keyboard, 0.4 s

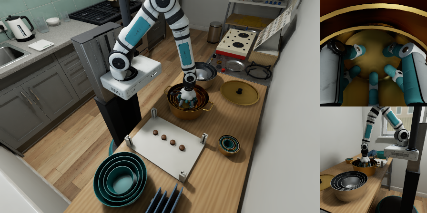R 151 805 746, 0 100 1, 73 -1 68, 46, tips 0 -37 146, 34 -7 146, 17 24 146, -16 22 145, -34 -10 146. Base. Camera 835, -2 74 67, 100 3 0

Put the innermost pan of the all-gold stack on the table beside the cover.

> a1 r30 z31
